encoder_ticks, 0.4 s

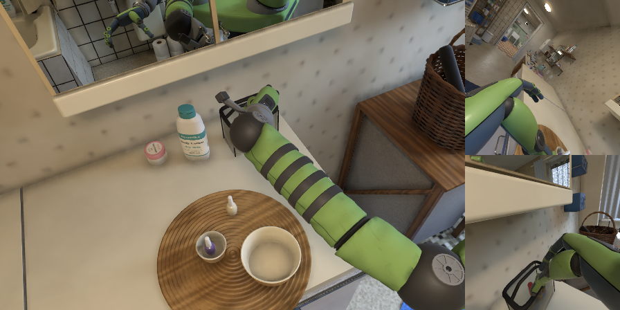R joints -41 98 -113 71 36 61 106, 801 -345 1078, 51 -44 -74, -43 -88 23, 14, tips 17 19 147, 15 64 144, 7 32 80. L joints -12 30 -6 147 11 -79 63, 597 142 1051, 78 -58 -22, -60 -80 -4, 118, tips 15 27 141, 23 -110 144, 6 -110 144. Torso joints 480. Camera 540 274 1699, 30 -57 -77, -92 -37 -9
1578,3168,761,2859,2461,2740,3252,14,17,19,147,15,64,144,7,32,80,1911,2391,1982,3718,2168,1154,2759,118,15,27,141,23,-110,144,6,-110,144,480

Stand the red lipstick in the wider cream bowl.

1704,3177,703,2655,2420,2944,3497,16,16,18,147,15,65,143,7,33,81,1911,2391,1982,3718,2168,1153,2760,118,15,27,141,23,-110,144,6,-110,144,480
